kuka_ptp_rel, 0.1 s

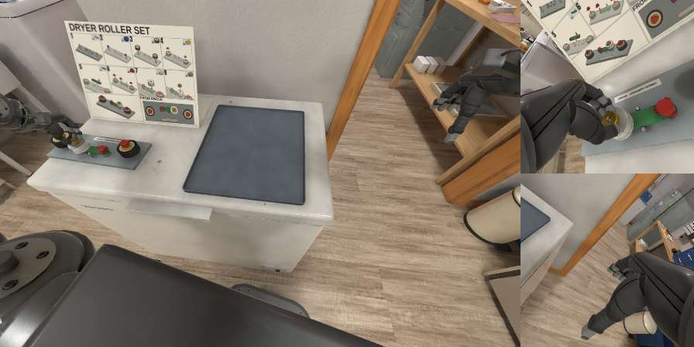R joints 134 56 -114 117 85 -72 60, 498 -211 1093, 0 0 -100, 100 0 0, 81, tips 13 -10 103, 18 89 104, 3 89 105, -11 90 102, -24 88 86. L joints 66 107 -80 85 94 -43 6, 356 680 915, -2 -1 -100, -89 -45 3, 17, tips 12 -26 104, 20 -54 105, 5 -57 105, -8 -33 49, -18 -33 45. Torso joints 660. Base. Camera 121 23 1321, 56 18 -81, 30 -95 0

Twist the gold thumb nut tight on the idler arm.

L: PTP_REL {A1 2.14, A2 -2.99, A3 -1.06, A4 -6.96, A5 7.02, A6 -7.46, A7 -16.62}
L: GRIP(2.4)
L: SET_ring({ring_x -0.9, ring_y -0.9, ring_z -0.2})
L: SET_little({little_x -0.4, little_y -1.1, little_z -0.9})
